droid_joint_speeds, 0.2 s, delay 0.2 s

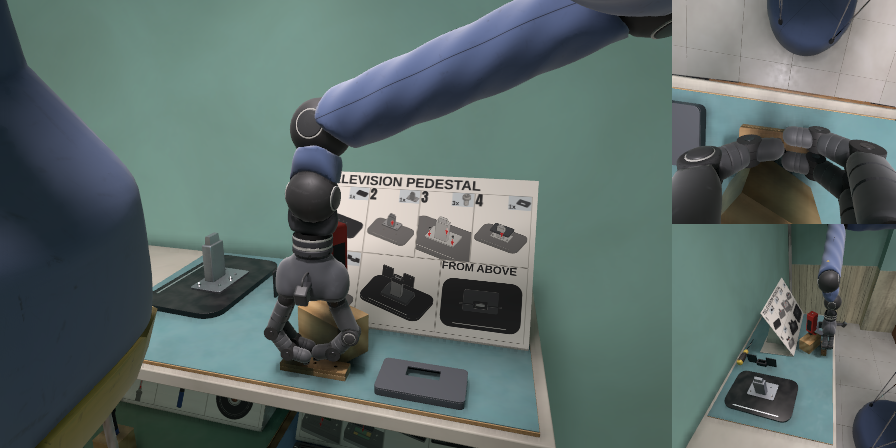R joints 85 44 -115 122 -65 -17 79, 561 -206 858, 0 3 -100, 8 100 3, 0, tips 0 -11 158, 15 8 159, -15 8 160. Torso joints 831. Base. Camera -116 -339 1290, 95 13 -29, 13 -99 -1

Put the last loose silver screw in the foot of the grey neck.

[0.23, 0.08, 0.14, 0.21, -0.24, 0.22, 0.17, 1.00, 0.000, 0.000, 0.000, 0.000, 0.000, 0.000, 0.000, 0.000, 0.000, -0.001, 0.000, 0.000, 0.00]
